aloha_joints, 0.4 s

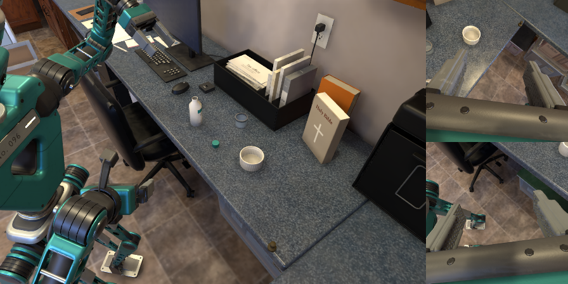R joints 51 32 -33 122 -83 88 -24, 351 -29 304, -9 76 -65, 99 14 3, 94. L joints -24 74 80 127 -73 92 17, 326 372 438, 71 -31 -63, -30 -95 13, 78. Torso joints 185. Camera 611 -366 837, -12 68 -72, 99 17 -1
[-0.423, 1.285, 1.404, 2.218, -1.273, 1.598, 0.292, 0.83, 0.896, 0.562, -0.572, 2.128, -1.457, 1.534, -0.415, 1.00, 0.185]

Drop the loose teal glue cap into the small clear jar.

[-0.526, 1.130, 1.213, 2.350, -1.552, 1.436, 0.291, 0.60, 0.896, 0.563, -0.572, 2.128, -1.457, 1.534, -0.415, 1.00, 0.185]
